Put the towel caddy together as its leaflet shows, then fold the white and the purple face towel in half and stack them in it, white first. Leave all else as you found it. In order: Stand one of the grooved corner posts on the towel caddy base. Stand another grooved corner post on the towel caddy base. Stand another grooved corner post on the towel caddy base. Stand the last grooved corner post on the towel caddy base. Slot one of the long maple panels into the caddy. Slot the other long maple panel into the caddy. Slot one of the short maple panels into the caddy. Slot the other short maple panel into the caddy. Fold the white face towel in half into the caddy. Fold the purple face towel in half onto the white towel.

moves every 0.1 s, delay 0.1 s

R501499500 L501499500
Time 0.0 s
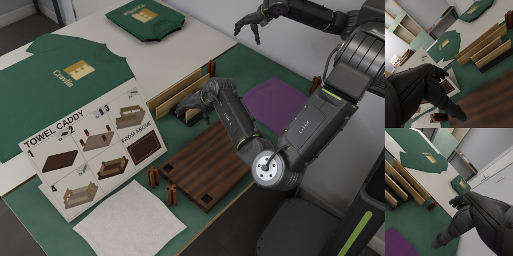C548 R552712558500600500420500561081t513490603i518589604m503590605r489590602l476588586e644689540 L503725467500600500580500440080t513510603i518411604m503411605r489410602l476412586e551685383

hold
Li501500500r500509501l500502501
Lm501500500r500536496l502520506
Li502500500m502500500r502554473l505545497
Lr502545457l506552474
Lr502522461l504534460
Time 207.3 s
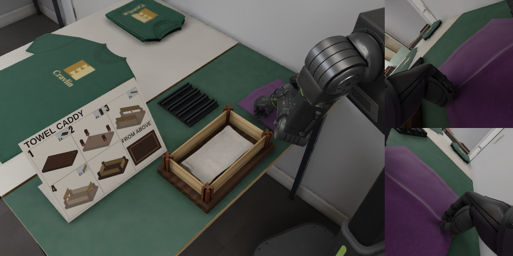C548 R607774548498600502435497576003t513523604i520537604m504540604r489538603l477540592e670693486 L571774517499600502565502424002t513474604i518460605m504460604r489462603l477460592e571700431

R500495499t501517495i496495498m500497499 L499495499t501484495i499508496m500503499
R500488500t501517495i497494497m500496499 L499488499
R500482500t502517495i499492496 L500482498
R501479498 L500479498m500504498
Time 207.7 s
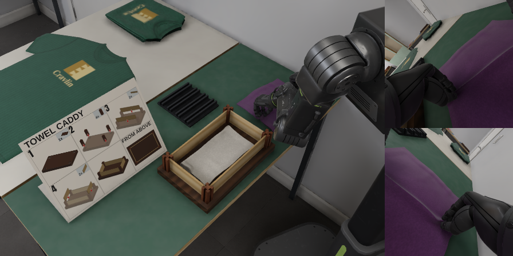C548 R607772549498600502435498576002t512524605i518538604m503539605r489538603l477540592e671693485 L571772517499600502565502424001t513473604i518460605m504459605r489462603l477460592e571700430

R501484498t502518495m500496499 L500485497
Ri497494497
Rm501496498
Rt502519494
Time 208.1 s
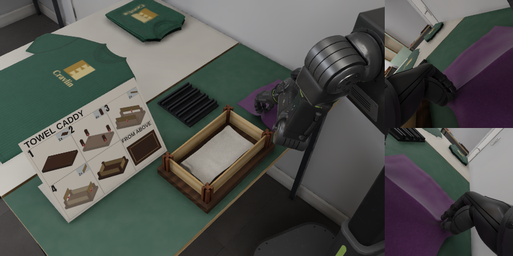C548 R607767548498600502435497576001t513524605i519537604m503538605r489538603l477540592e675693485 L571767517499600502565502424001t513473604i518460605m503459605r489462603l477460592e570701427

hold
hold
R501490495501500501500 L501490497501501501500
R501480492502502501500 L501481495503502501500
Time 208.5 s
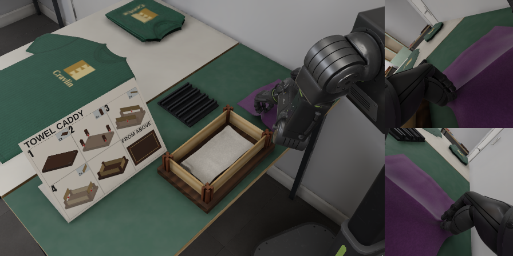C548 R607767548498600502435497576001t513524605i519537604m504538605r489538603l477540592e675693485 L571767517499600502565502424001t513473604i518460605m503459605r489462603l477460592e570701427

R501465489504503502500 L500468492504503502500
R501453486505505503500 L499460489505504503500e488503478
R503444484506505504500 L499452488506505504500e485503477
R503441482506506504500e524502485 L500449487506506504500
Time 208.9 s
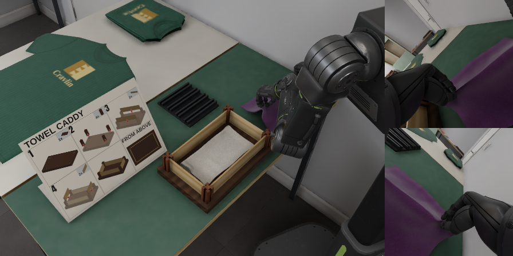C548 R608754545496600507439492579001t512524605i519537604m504538605r489538603l477540592e681695481 L571756515496600507562508422001t513473604i518460605m503459605r489462603l477460592e568702421

R503441482506506504500 L500447486506506504500
R502442479507506504500 L500447484506506504500
R503447470507506504500 L500450479507507505500
R504453460507507504500 L500453473507507505500e491500469
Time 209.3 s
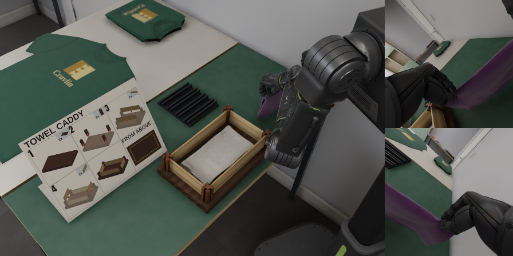C548 R608734539492598515445483582001t512524605i519537604m504538605r489538603l477540592e689696475 L571737510492599515556517419001t513473604i518460605m503459605r489462603l477460592e563702413

R506464448507507505500 L499459463507507505500e496499458
R507475439507507505500 L499466455507507505500i498509496
R507482434507507505500 L499473448508507505500
R507486432507507504500e511502440 L499480444507507505500
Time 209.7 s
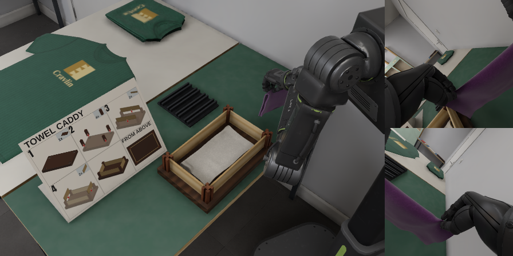C548 R611722521488596524453473584001t512524605i519537604m504538605r489538603l477540592e694699461 L570723498488596525547527416001t512473604i516460605m503459605r489462603l477460592e561702399

R507487435507506504500 L499485445507506504500
R506489439506506503500 L499488449506505504500
R504491451505505503500 L500490459505504503500
R503494465504503502500 L501493470503503502500
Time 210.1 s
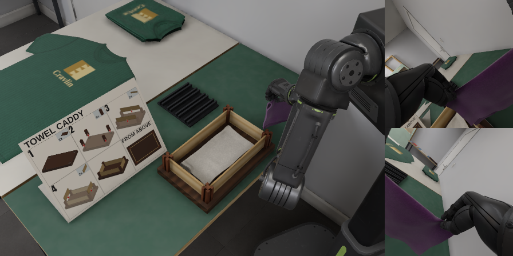C548 R613717499485593533461464585001t512524605i519537604m504539605r489538603l477540592e698698441 L570717480485593534539537416000t512473604i515460605m503460605r489462603l477460592e554695379

R501497481 L501496484
R501499492 L500499494500501501500
L500500499
hold
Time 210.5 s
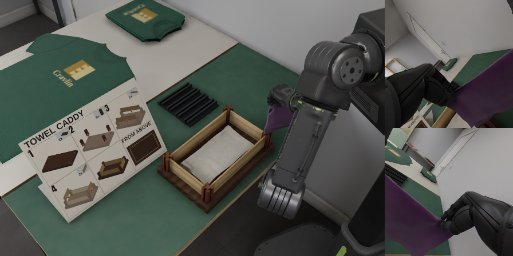C548 R613716492485592536463461584001t512524605i519537604m504539605r489538603l477540592e699696431 L570716474485592536537539416000t512473604i515460605m503460605r489462603l477460592e552690370

hold
hold
hold
hold
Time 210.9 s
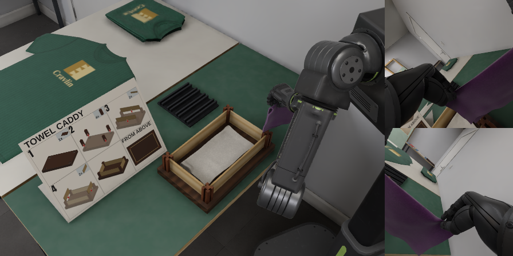C548 R613716492485592536463461584001t512524605i519538604m504539605r489538603l477540592e699696431 L570716474485592536537539415000t512473604i515460605m503460605r489462603l477460592e552690370

hold
hold
hold
hold
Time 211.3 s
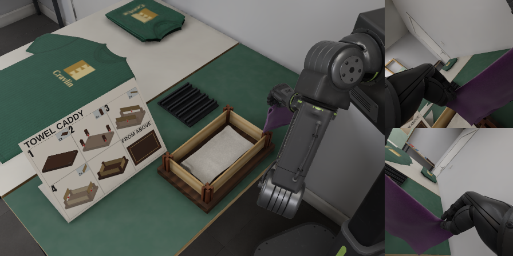C548 R613716492485592536463461584001t512524605i519538604m504539605r489538603l477540592e699696431 L570716474485592536537539415000t512473604i515460605m503460605r489462603l477460592e552690370

hold
hold
hold
hold
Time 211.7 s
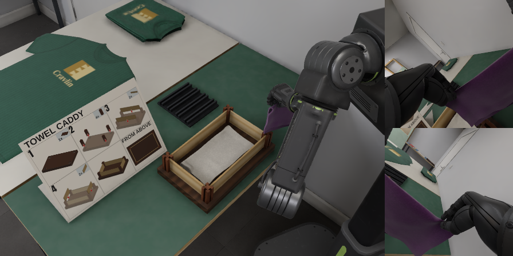C548 R613716492485592536463461584001t512524605i519538604m504539605r489538603l477540592e699696431 L570716474485592536537539415000t512473604i515460605m503460605r489462603l477460592e552690370

hold
hold
hold
B501504506
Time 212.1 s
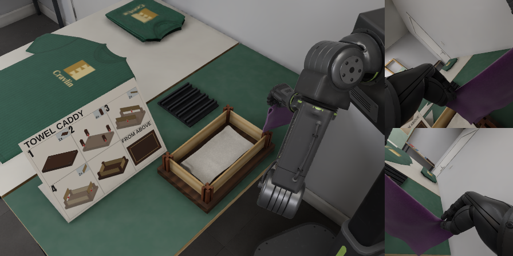C548 R613716492485592536463461584001t512524605i519538604m504539605r489538603l477540592e699696431 L570716474485592536537539415000t512473604i515460605m503460605r489462603l477460592e552690370

B503512520
R498500500500501500500 B504521536
B505530550
B507537561
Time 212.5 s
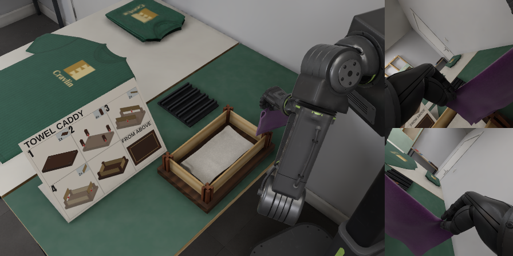C548 R602716490482592535458461582001t512524605i519538604m504539605r489538603l477540592e693696434 L560716468482592534543539418000t512473604i515460605m503459605r489462603l477460592e549690365

R497500498 B507541567
B507542569
B507540567
B506535560
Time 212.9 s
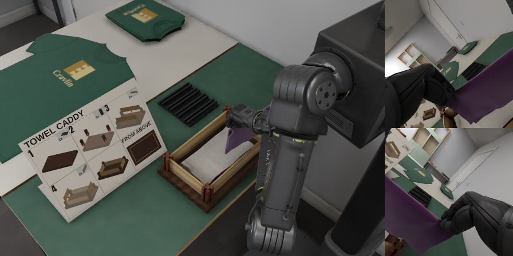C548 R568716478476592530442461572001t513524605i519538604m504539605r489538603l477540592e671696441 L531716448476592530558539429000t512473604i515460605m503459605r489462603l477460592e543690346

B505529549
B504521534
B502511518
hold
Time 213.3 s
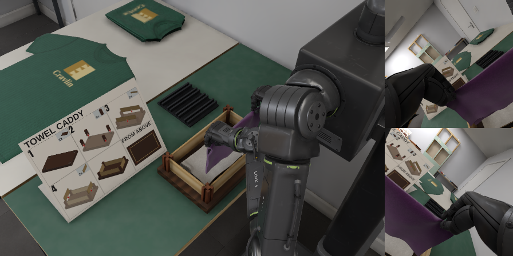C548 R549716466472592527433461564001t513524605i519538604m504539605r489538603l477540592e653696444 L516716432472592527567539437000t512473604i515460605m503459605r489462603l477460592e541690331

hold
hold
hold
hold
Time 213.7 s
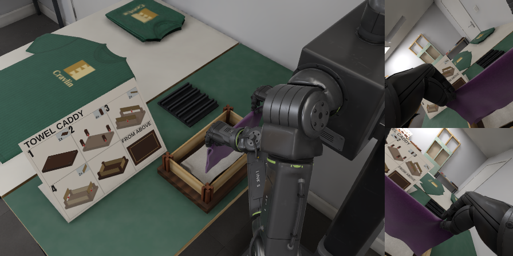C548 R550716467472592527433461564001t513524605i519538604m504539605r489538603l477540592e652696444 L517716432472592527567539437000t512473604i515460605m503459605r489462603l477460592e541690330

hold
hold
hold
hold
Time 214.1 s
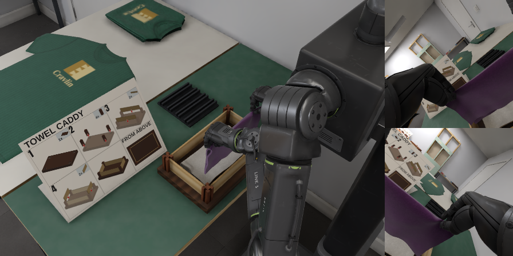C548 R549716466472592527433461564001t513524605i519538604m504539605r489538603l477540592e652696444 L516716432472592527567539437000t512473604i515460605m503459605r489462603l477460592e541690330

hold
hold
hold
hold
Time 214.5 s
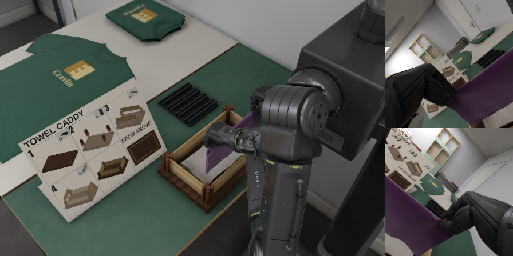C548 R549716467472592527433461564001t513524605i519538604m504539605r489538603l477540592e652696444 L517716432472592527567539437000t512473604i515460605m503459605r489462603l477460592e541690330

hold
hold
R502508500 L501508500
R503518499499500499500 L502518499499500499500
R504530498498500498500 L503530498498500498500
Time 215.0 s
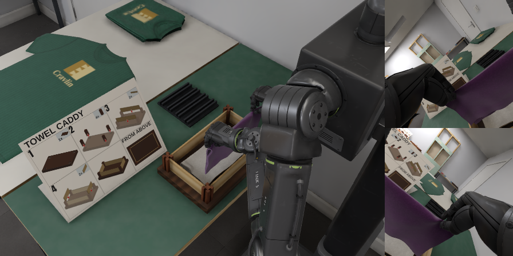C548 R549716467472592527433461564001t513524605i519538604m504539605r489538603l477540592e652696444 L517716432472592527567539437000t512473604i515460605m503459605r489462603l477460592e541690330

R504537498498500498500 L504537498498500498500
R502541501498500498500 L501541500498500498500
R499540504498500498500 L498540504498500498500e499505508
R491535511 L490535510
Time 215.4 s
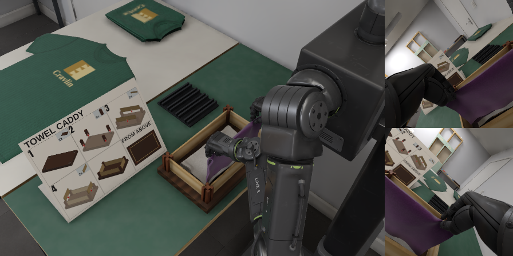C548 R550729466474593525433464564001t513524605i519538604m504539605r489538603l477540592e653696443 L518729432474593525568536436000t512473604i515460605m503459605r489462603l477460592e544690330

R484530516e482508512 L484530516
R479526520 L479526519
R479525521 L478524521
R479524521 L478524521
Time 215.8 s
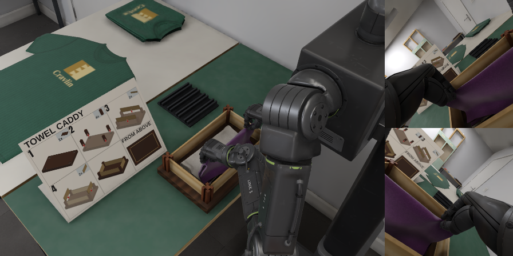C548 R546740471475594524432465565001t513524605i519538604m504539605r489538603l477540592e648698447 L513740436475594524568535436000t512473604i515460605m503459605r489462603l477460592e541694336

R480524520 L479525519
R481525519 L481525518
R482525518 L482525517
R483526517 L482525517
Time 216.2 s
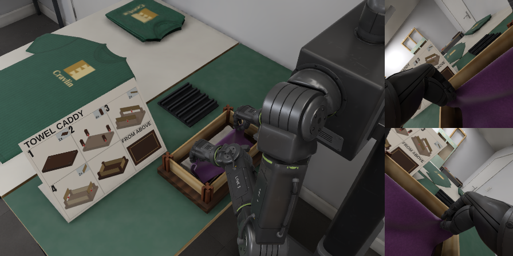C548 R538749478475594524432465565001t513524605i519538604m504539605r489538603l477540592e639701450 L505749444475594524568534436000t512473604i515460605m503459605r489462603l477460592e538698345

R484526516e476504516 L483525516
R486523514e479502520 L485523514
R489518512t501518495e482501518 L489519511
R494511507t501514496i498497498m499500499r500504500l499504501 L494511506t502489497i503504498m500500499r500496500l499496500
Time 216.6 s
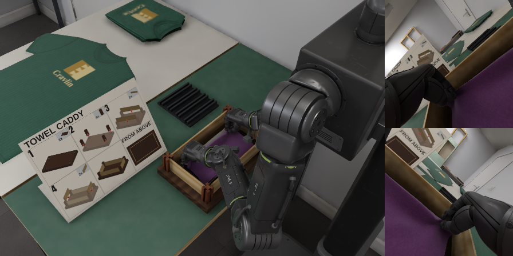C548 R532759484475594524432465565001t513524605i519538604m504539605r489538603l477540592e631702454 L499758449475594524569534436000t512473604i515460605m503459605r489462603l477460592e537700354

Rt500507499i499506501m499508500r499510500l498508501 L498504502t501496499i503496500m500493500r500491500l499490500
Rt500502500i499514502m499514501r500512500l499513501 Lt501501501i502488501m500489500r500489500l499484501
Rt500501500i500515501m500513500l500512500 Lt500503501i500488500m500489500r500489500l500489500
Ri499515499r501508500 Lt500504501i500489500r500492500
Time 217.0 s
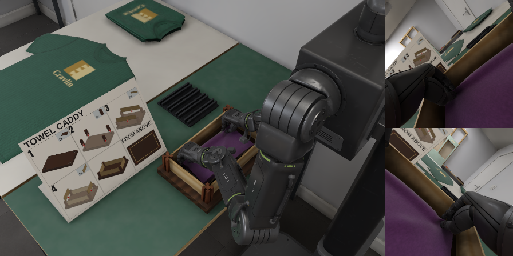C548 R530761486475594524432465565005t513526605i518543606m503546605r489546602l476547593e628702457 L497761451475594524569534436004t513471604i518455605m503453605r489455602l476452592e536701356

Ri499506499m500503500l501504499 Li500496500m500497500l501498499
Rt500499500r500503500 Lt500501500
R501498500 L501498499t500501500
R501490499i500499501 L502490499i500501500
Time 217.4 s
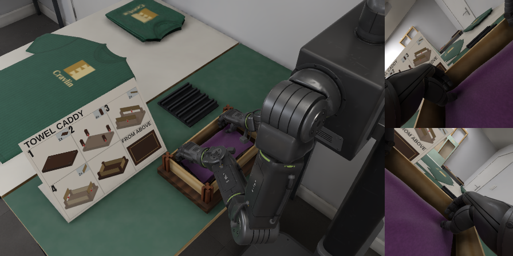C548 R530761486475594524432466565016t513526605i517555605m503554606r490554602l477555592e628702457 L497761451475594524569534436015t513474604i517446605m503446605r489447602l477445592e536701356

R503479498t500496500i500502501m500502500r500503500l500503500 L503480497t500504500i500498500m500497500r500497500l500496500e492496490
R509465495498500498500t500491500i500507500m500508500r500508500l500508500 L505465492498500498500t500509500i500492500m500492500r500491500l500491500e487493481
R516454491496500496500t500486500i500513500m500513500r500513500l500511500 L509454485496500496500t500514500i500486500m500486500r501490500l500487500e484490474
R522447488494500494500t500486500i500514500m500515500r500511500l500514500 L513447478495500494500t500514500i500485500m500486500r500487500l501488500
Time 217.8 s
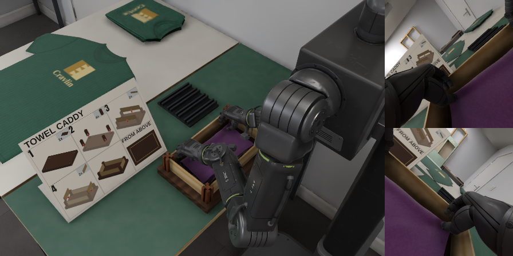C548 R531755486476594523432466565021t513522605i517556606m503556606r490556602l477558592e631702458 L498755450475594523569534436021t513478604i517444605m503444605r489444602l477441592e534700353

R526444486493500493500r500510500 L516445474494501493500t500510500r500489500
R528445485493500492500e520494509 L517445473493501492500
R527449486494500492500l500502500e515495506 L516449474493501492500l500497500
R522459488495500494500e509498497 L513459479494500494500
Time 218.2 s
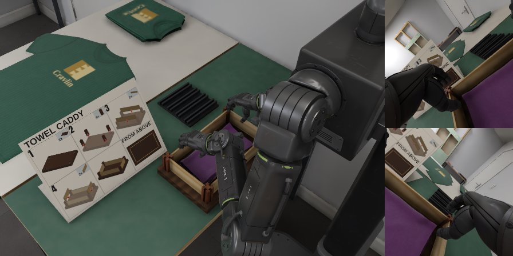C548 R540736481483597516430477568048t512509605i517570606m503570606r490570603l477572592e640700460 L503737442483597517571524434048t512491604i517430605m503430605r489430602l477430592e529695343

R516471492496500495500e505500488 L509470485495500496500
R509483495e501502488 L505483491
Re500501492
hold
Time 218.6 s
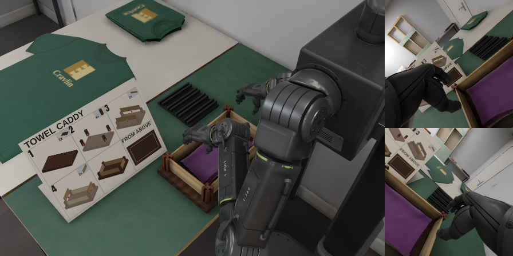C548 R546725477489599511429484568050t513508605i517570606m503571606r489571603l477573592e642699458 L506725436489599511572516432050t513492604i517429605m503430605r489429602l477427592e526692339

hold
hold
R501500500
hold
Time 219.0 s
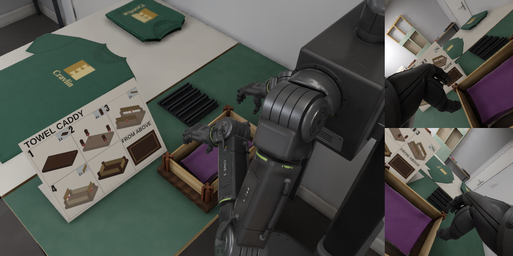C548 R546724477490599511429485568050t513508605i517570606m503571606r489571603l477573592e642700457 L506724435489599510572515432050t513492604i517429605m503430605r489429602l477427592e526692339

hold
hold
hold
hold
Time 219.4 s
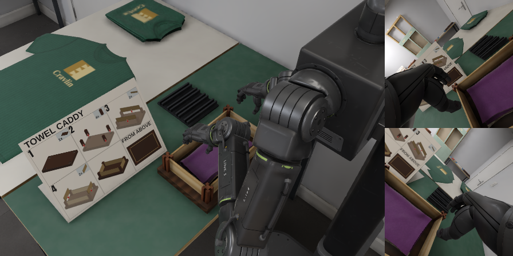C548 R546724477490599511429485568050t513508605i517570606m503571606r489571603l477573592e642700457 L506724435489599510572515432050t513492604i517429605m503430605r489429602l477427592e526692339

hold
hold
hold
hold
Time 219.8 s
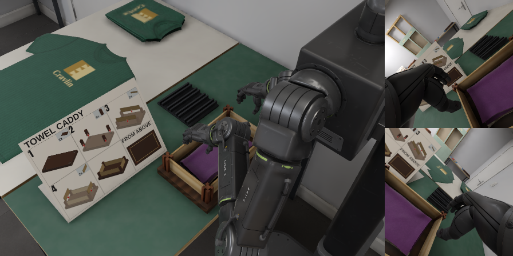C548 R546724477490599511429485568050t513508605i517570606m503571606r489571603l477573592e642700457 L506724435489599510572515432050t513492604i517429605m503430605r489429602l477427592e526692339

done
